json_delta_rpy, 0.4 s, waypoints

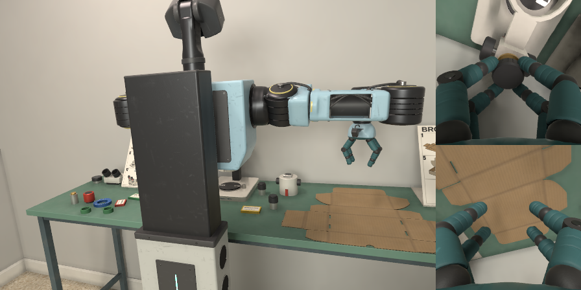R 379 -462 959, 0 0 -100, 34 94 0, 50, tips 19 -33 131, 19 33 131, -19 33 131, -19 -32 131. L 587 52 977, 0 0 -100, -36 93 0, 22, tips 19 19 130, 19 -19 130, -19 -14 130, -19 13 130. Base. Camera -751 -347 1262, 92 33 -20, 32 -94 -7

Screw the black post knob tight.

{"right": {"position": {"x": -0.3, "y": 0.8, "z": 0.5}, "rotation": {"roll": -0.1, "pitch": -0.2, "yaw": 0.0}, "thumb": {"thumb_x": 0.0, "thumb_y": -0.4, "thumb_z": 0.0}, "index": {"index_x": 0.0, "index_y": -0.1, "index_z": 0.0}, "middle": {"middle_x": 0.0, "middle_y": -0.3, "middle_z": 0.0}, "ring": {"ring_x": 0.0, "ring_y": -1.9, "ring_z": 0.0}}, "left": {"position": {"x": -1.4, "y": 0.9, "z": 0.7}, "rotation": {"roll": 0.3, "pitch": 0.3, "yaw": -50.4}, "grip": 0.06, "thumb": {"thumb_x": -0.4, "thumb_y": -11.7, "thumb_z": -4.2}, "index": {"index_x": 0.0, "index_y": 22.4, "index_z": -9.4}, "middle": {"middle_x": 0.0, "middle_y": 19.2, "middle_z": -9.4}, "ring": {"ring_x": 0.0, "ring_y": -17.8, "ring_z": -8.3}}, "base": {"forward": 0.5, "left": 0.3, "turn_left": 0.0}}
